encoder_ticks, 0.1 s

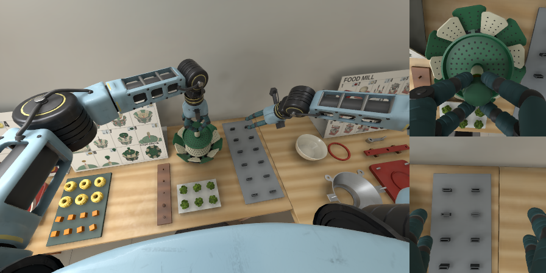R joints 99 72 -123 115 -120 49 -37, 494 -320 174, 42 2 -91, 4 -100 0, 112, tips 18 -66 131, 19 65 131, -19 65 132, -19 -65 131. L joints 82 5 -93 70 -95 84 -20, 491 -37 203, -1 -1 -100, 8 -100 1, 8, tips 19 11 130, 19 -13 130, -19 -10 129, -19 10 129. Torso joints 831. Base. Head -9 57. Camera 122 -13 697, 53 -8 -84, -15 -99 0
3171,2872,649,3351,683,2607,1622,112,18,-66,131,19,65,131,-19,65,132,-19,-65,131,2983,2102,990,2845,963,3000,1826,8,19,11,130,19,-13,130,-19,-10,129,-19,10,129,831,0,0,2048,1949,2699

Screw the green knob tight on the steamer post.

3171,2870,649,3349,685,2607,1620,112,18,-66,131,19,66,132,-19,66,131,-19,-66,132,2986,2101,982,2841,969,2992,1470,0,19,4,127,19,-1,125,-19,-1,125,-19,0,125,830,0,0,2048,1950,2699
